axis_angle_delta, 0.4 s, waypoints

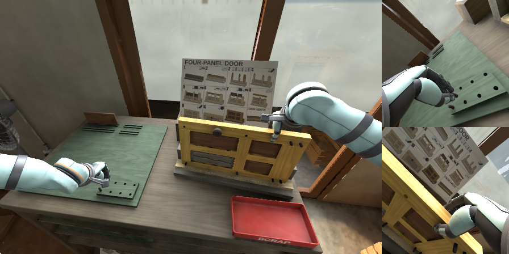R 566 -130 1094, 0 0 -100, 100 0 0, 17, tips 14 22 105, 20 52 105, 6 52 105. L 366 411 939, 2 1 -100, -92 -38 -2, 1, tips 13 -31 105, 20 -44 105, 5 -45 106. Base. Head 14 36. Camera 107 23 1459, 75 20 -63, 25 -97 -1

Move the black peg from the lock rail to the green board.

right position: 0.0 0.0 0.0; rotation: -0.74 -0.67 0.07 0.2; gripper: 0.2; thumb: 0.2 1.8 -0.5; index: -0.2 -0.9 -0.3; middle: -0.1 -0.8 -0.3
left position: -0.1 0.6 -2.6; rotation: -0.31 0.87 0.38 0.6; gripper: 0.1; thumb: 0.0 -0.2 -0.1; index: 0.0 0.0 0.0; middle: 0.0 0.2 -0.1
base: 0.0 0.0 0.0
